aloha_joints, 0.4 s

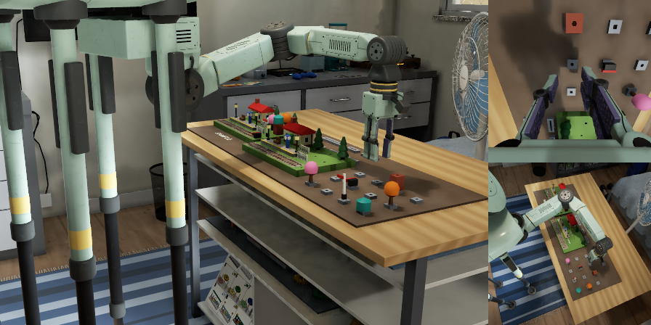R joints 0 106 89 100 74 89 8, 543 -394 88, 0 0 -100, -95 31 0, 36. Torso joints 618. Base. Camera -673 -1133 478, 68 67 -29, 70 -71 0
[-0.002, 1.843, 1.549, 1.748, 1.295, 1.548, 0.143, 0.30, 0.618, 0.000, 0.000, 0.000]

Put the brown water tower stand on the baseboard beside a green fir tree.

[0.206, 1.825, 1.597, 1.596, 1.319, 1.537, 0.107, 0.30, 0.618, 0.000, 0.000, 0.000]
